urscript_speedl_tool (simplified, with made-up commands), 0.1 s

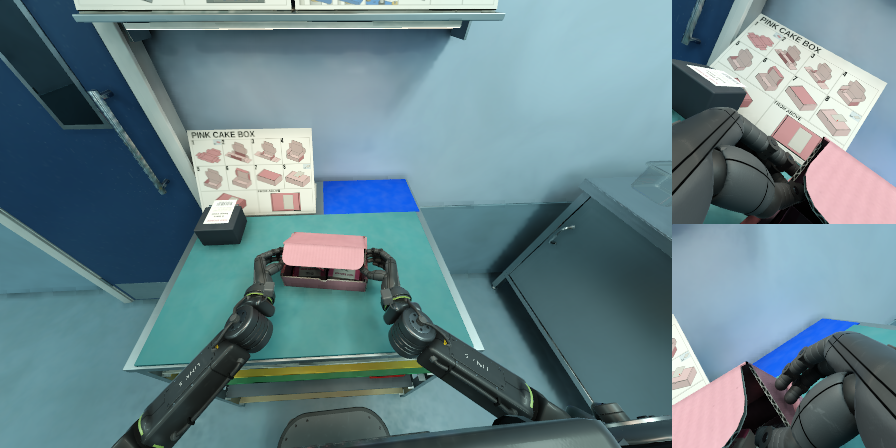R 74 477 333, -72 28 63, 63 -10 77, 31, tips 13 18 104, 17 63 104, 3 60 106, -11 55 102, -23 61 92. L -133 479 351, 60 27 75, 76 10 -64, 4, tips 14 -34 105, 19 -51 108, 3 -49 107, -11 -44 102, -23 -40 92. Base. Head -5 46. Camera 1451, 0 72 69, 100 0 0

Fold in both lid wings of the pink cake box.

right: speedl(in_tool([0.006, 0.076, -0.073, 0.90, -0.46, -0.26]), a=5)
right: rq_move(156)
right: set_thumb([0.005, -0.053, 0.008])
right: set_index([-0.001, 0.013, 0.015])
right: set_middle([0.002, 0.047, 0.007])
right: set_ring([0.000, 0.052, 0.000])
right: set_little([-0.003, 0.050, -0.001])
left: speedl(in_tool([0.000, 0.000, 0.000, 0.00, 0.00, 0.00]), a=5)
left: rq_move(254)
left: set_thumb([0.000, 0.000, 0.000])
left: set_index([0.000, 0.000, 0.000])
left: set_middle([0.000, 0.000, 0.000])
left: set_ring([0.000, 0.000, 0.000])
left: set_little([0.000, 0.000, 0.000])
set_base([0.000, 0.000, 0.00])
set_head([0.00, 0.00])
